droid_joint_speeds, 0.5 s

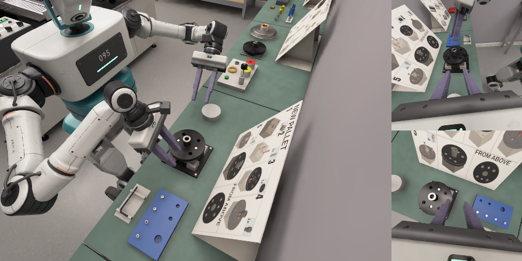R joints 75 40 -57 117 -109 101 54, 484 -141 131, 37 13 -92, 23 -97 -5, 43. L joints 48 52 -32 111 -77 75 -34, 452 110 148, 12 -78 -61, -99 -15 0, 40. Torso joints 316. Base. Camera 710 -409 695, -29 54 -79, 89 46 -1

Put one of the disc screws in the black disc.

[0.12, 0.16, -0.32, -0.49, 0.32, 0.04, -0.14, 0.79, 0.00, 0.00, 0.00, 0.00, 0.00, 0.00, 0.00, 0.69, -0.001, 0.000, 0.000, 0.000]
